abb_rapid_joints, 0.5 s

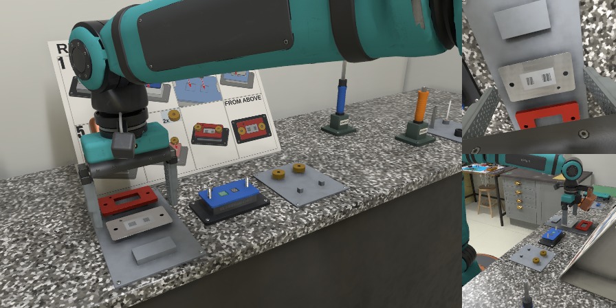R joints -37 4 97 0 79 21, 563 384 946, 0 0 -100, -28 96 0, 104. Camera 81 338 1228, 90 -19 -40, -22 -97 -3
MoveAbsJ [-37.4,3.6,97.3,0.2,78.9,21.0], vmax, fine, tool0;
g_MoveTo 103.7;

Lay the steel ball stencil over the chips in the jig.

MoveAbsJ [-37.3,3.8,98.8,0.2,77.2,20.9], vmax, fine, tool0;
